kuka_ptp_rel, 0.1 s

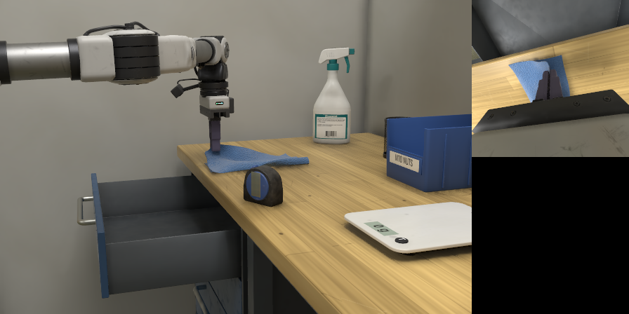R joints 5 91 -90 65 -89 91 -120, 813 299 234, 0 -1 -100, 1 100 -1, 2. Torso joints 640. Camera 514 -952 476, 26 94 -21, 96 -27 -2

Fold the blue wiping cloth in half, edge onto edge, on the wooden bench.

PTP_REL {A1 -0.17, A2 -0.17, A3 -0.11, A4 -0.21, A5 -0.11, A6 -0.17, A7 -0.04}
GRIP(0.4)
